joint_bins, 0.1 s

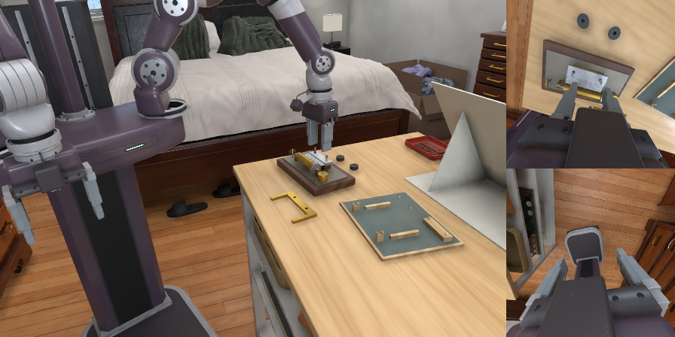R joints -15 3 27 119 0 31 15, 336 -112 184, 0 0 -100, 0 -100 0, 94. L joints 60 27 32 88 0 32 25, 263 538 103, 0 0 -100, 100 -10 0, 49. Torso joints 702. Base. Camera 925 -123 505, -75 49 -45, 58 81 -7

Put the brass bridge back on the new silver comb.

128 128 128 128 128 128 128 255 122 124 130 133 127 126 153 89 128 128 128 128
